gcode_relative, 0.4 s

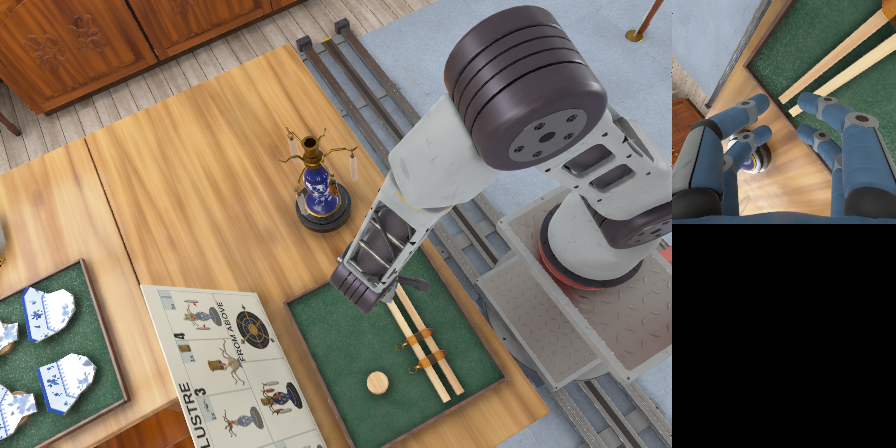R 563 -164 114, -33 -28 -90, 63 65 -43, 26, tips 18 -21 147, 18 21 146, -18 21 147, -18 -21 147. Base. Camera 755 135 1037, -15 -42 -89, -87 48 -8

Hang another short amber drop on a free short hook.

G91 G1 X-3.1 Y74.0 Z-22.1 A23.8 B15.0 C19.9 S26.3
